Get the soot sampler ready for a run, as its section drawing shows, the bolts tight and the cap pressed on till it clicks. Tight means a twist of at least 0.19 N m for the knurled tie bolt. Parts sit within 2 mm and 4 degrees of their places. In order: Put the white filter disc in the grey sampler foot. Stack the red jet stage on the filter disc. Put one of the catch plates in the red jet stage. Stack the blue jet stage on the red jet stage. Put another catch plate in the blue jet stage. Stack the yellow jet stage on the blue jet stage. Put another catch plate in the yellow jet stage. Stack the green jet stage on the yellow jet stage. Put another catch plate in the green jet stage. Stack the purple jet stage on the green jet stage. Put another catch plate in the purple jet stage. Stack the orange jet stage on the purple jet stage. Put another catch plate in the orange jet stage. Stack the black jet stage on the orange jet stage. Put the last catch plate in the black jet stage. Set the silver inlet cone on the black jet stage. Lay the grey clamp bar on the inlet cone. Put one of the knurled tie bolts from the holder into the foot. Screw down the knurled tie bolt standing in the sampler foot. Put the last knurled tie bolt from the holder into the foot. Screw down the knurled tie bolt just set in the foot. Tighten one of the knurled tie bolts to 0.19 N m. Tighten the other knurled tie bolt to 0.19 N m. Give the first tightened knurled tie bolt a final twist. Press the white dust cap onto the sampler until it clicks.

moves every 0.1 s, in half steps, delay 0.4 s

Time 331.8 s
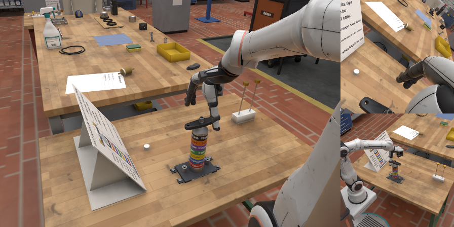C533 R529615429503600501456501590136t522486676i534647678m509647678r486557594l470555584e556516306

R542470559501510502500t500513500i500487500m500488500
R543476561501512502500t500512500i500488500m500488500
R544484563500512500500t500511500i500488500m500488500
R545490564500512500500t500510500i500488500m500488500
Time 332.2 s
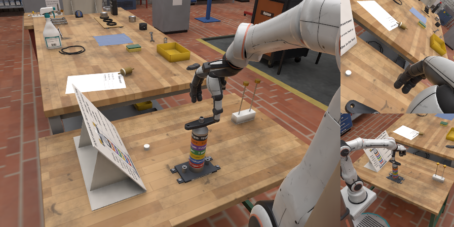C533 R533611435502600500460500592106t522502677i534628678m509630678r486557594l470555584e556516310

R545494562502512499500t500510500i500488500m500488500
R547498561502514499500t500509500i500495500m500489500
R545500562502512499500t500509500i500496500m500495500
R546500563504512498500t499500500
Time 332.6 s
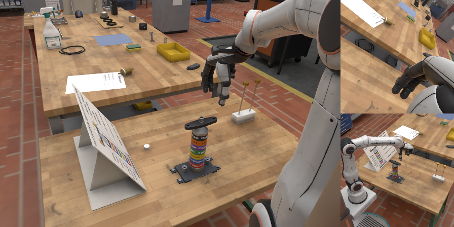C533 R542606449500600499468501595075t522517677i534612678m509615678r486557594l470555584e556516321

R546500563504514498500t500507499i499493499m500496499r500501498l500500498
R545500562502514499500t500502500i500499500m500498500r500500501l500500501
R545500562502512499500t500507499i500498500m500497499r500500499l500500499
R545500562504512498500t501513497i500495499m500494498r500500496l500501497
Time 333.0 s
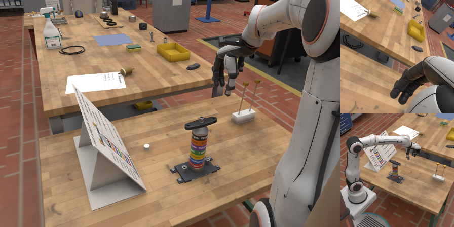C533 R552605463500600498477502597052t522528677i534602678m509602678r486557594l470555584e557518334

R547500561504512498500t500500501i500501500m500501500r500500501l500500501
R547500561502512499500t500496501r500500502l500500502
R545500562502514499500l500500502
R544500563504514498500l500500501
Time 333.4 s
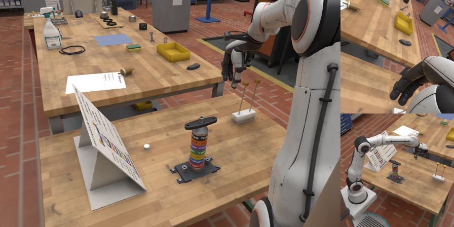C533 R562606477500600498486502599045t522533676i533599678m509599678r486557593l470555584e560521347

R545500562504512498500
R545504560504512498500
R544510558504512498500
R541520557502510499500
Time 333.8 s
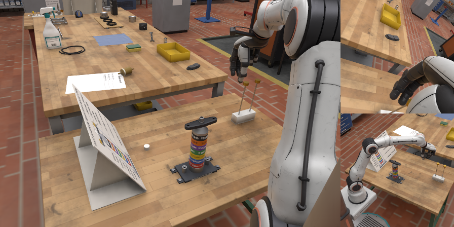C533 R572606491500600498496502600045t522533676i533599678m509600677r486557594l470556585e563527359

R536530549502508499500
R525542532504504500500
R512538518
R504526507
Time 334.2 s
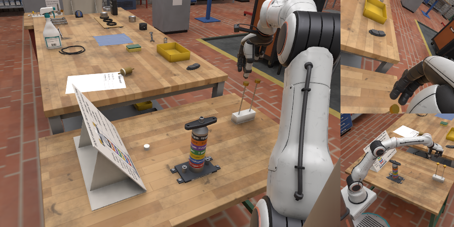C533 R582608505500600498505502600045t522533676i534599678m509600678r486557594l469555585e567536372

R499512503
hold
hold
hold
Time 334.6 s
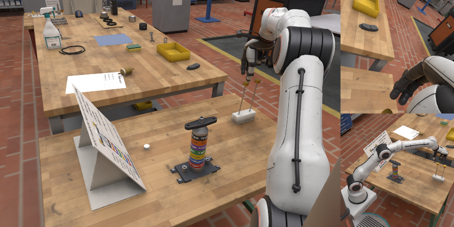C533 R588616513500600499508501600046t521533676i534600678m509600678r486557594l469555585e570545380

hold
hold
hold
R498496496
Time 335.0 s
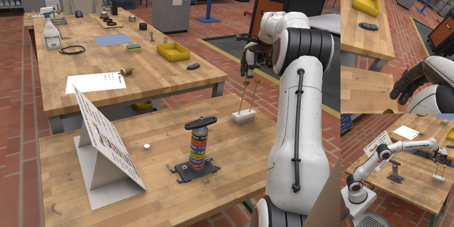C533 R588618514500600500508500600046t522533676i534600678m509600678r486557594l469555585e570545380

hold
R498496496
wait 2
R499504498
R497512499
R497518499
R499520498
R499520498
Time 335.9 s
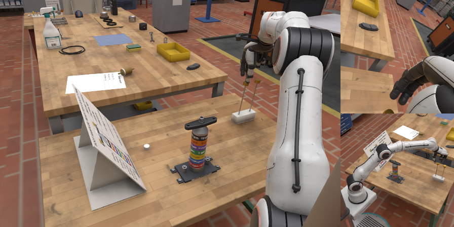C533 R588617513500600500508500600046t522533676i534600678m509600678r486557594l469555585e570545380

R499516498
R499510498
R501506497
R500504496
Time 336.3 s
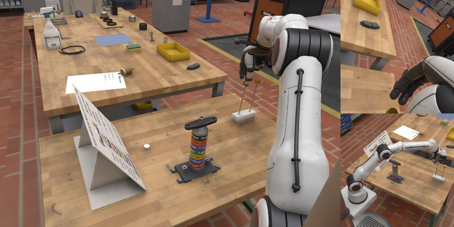C533 R588622514500600500508500600046t522533676i534600678m509600678r486557594l469555585e570545381

hold
hold
R499496498
Rt500503500i500498500m500498500
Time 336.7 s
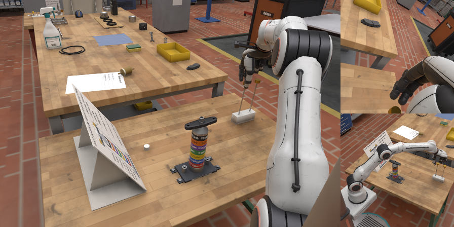C533 R588624514500600500508500600046t522533676i534600678m509600678r486557594l469555585e570546381

Rt500505500i500496500m500496500
hold
Rt500504500i500496500m500496500
Rt500503500i500496500m500496500
Rt500503500i500496500m500496500
Rt500503500i500496500m500496500
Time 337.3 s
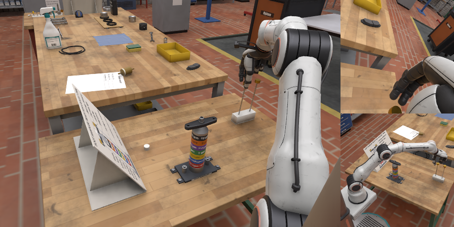C533 R588625514500600500508500600041t522535676i533598678m509598678r486557594l469555585e570546381

Rt500504500i500496500m500496500
Rt499504500i500496500m500496500
Rt499504500i500496500m500496500
Rt500504500i500496500m500496500
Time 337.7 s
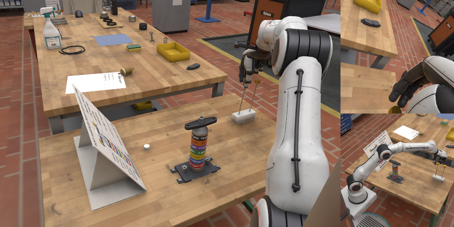C533 R588625514500600500508500600032t522539676i533593678m509593678r486557594l469555585e570546381

Rt500504500i500496500m500496500
Rt500499500i500496500m500501500
Ri500496500m500501500
Ri500496500
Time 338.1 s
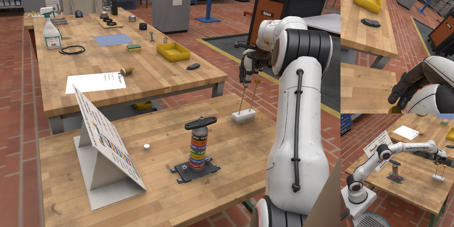C533 R588625514500600500508500600023t521544676i534588678m509588678r486557594l469555585e570546381

Ri500496500
Ri500495500
Ri500509500m500501500
Rt500496500i501512500m500506500
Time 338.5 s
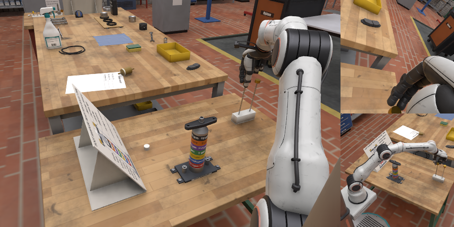C533 R588625514500600500508500600020t521544677i534583678m509588678r486557594l469555585e570546381

Ri500515500
Ri500508500m500504500
Ri499503500
hold
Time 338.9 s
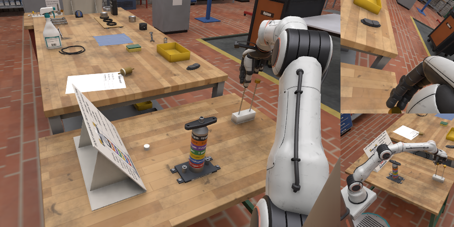C533 R588625514500600500508500600019t521543677i534580678m509588678r486557594l469555585e570546381

hold
hold
R501498497
R503498496
R504500495
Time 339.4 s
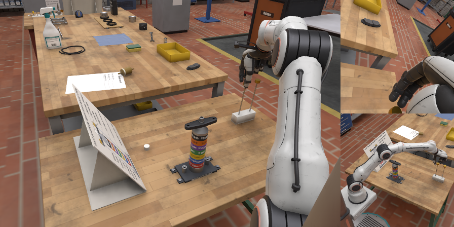C533 R588625514500600500508500600033t521540677i533594678m509594678r486557594l469555585e570546381

R504500495
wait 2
R499496498
hold
Rt500503500i500497500m500497500
